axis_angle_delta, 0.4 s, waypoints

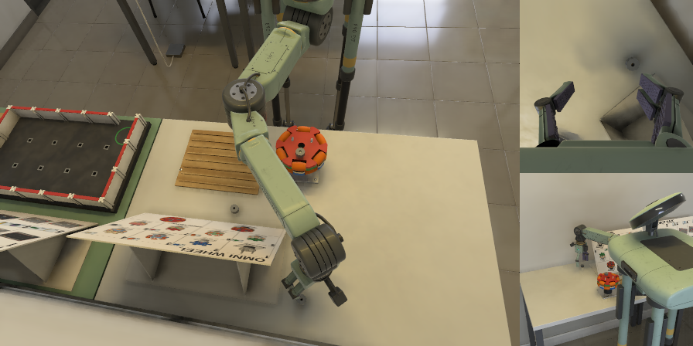R 874 81 63, -2 0 -100, 66 -75 -1, 101. Base. Camera 1018 71 838, -45 -18 -88, -17 98 -12

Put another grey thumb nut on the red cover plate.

position: 2.7 -0.2 -2.2; rotation: 0.04 -0.11 0.99 6.8
base: -0.1 0.0 0.0
